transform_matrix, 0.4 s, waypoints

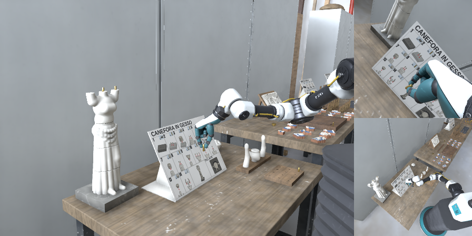R 438 -475 209, 0 0 -100, 87 -49 0, 0, tips 15 37 124, 17 55 125, 6 45 63, -10 42 56, -22 42 51. Base. Camera 692 643 585, -12 -97 -22, -99 12 1
matrix: 0.492 0.871 0.000 0.438 0.871 -0.492 0.000 -0.475 0.000 0.000 -1.000 0.209; gripper: 0.000; thumb: 0.015 0.037 0.124; index: 0.017 0.055 0.125; middle: 0.006 0.045 0.063; ring: -0.010 0.042 0.056; little: -0.022 0.042 0.051
base: 0.000 0.000 0.000

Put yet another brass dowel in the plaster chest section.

matrix: 0.492 0.871 0.000 0.438 0.871 -0.492 0.000 -0.475 0.000 0.001 -1.000 0.209; thumb: 0.016 0.045 0.121; index: 0.018 0.046 0.122; ring: -0.010 0.042 0.057; little: -0.021 0.042 0.051
base: 0.085 0.012 0.213
